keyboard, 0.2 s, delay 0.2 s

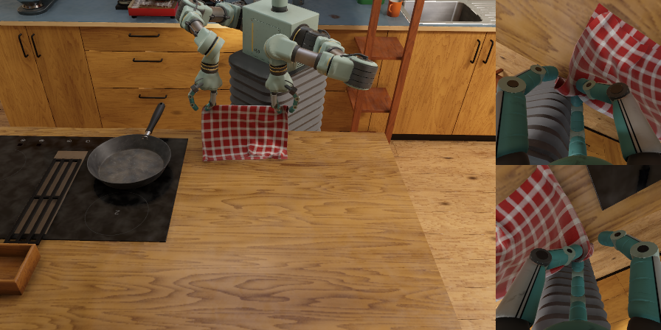R -143 835 1399, -11 99 0, -53 -6 85, 20, tips 0 -3 143, 33 19 147, -13 6 146. L 121 839 1394, 9 100 -1, -51 4 -86, 22, tips 0 5 144, 33 -19 147, -10 -8 146. Camera 980, 0 62 79, 100 -1 0

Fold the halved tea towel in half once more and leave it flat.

R> d1 r31 w9 x15 L> d1 r31 w10 x15
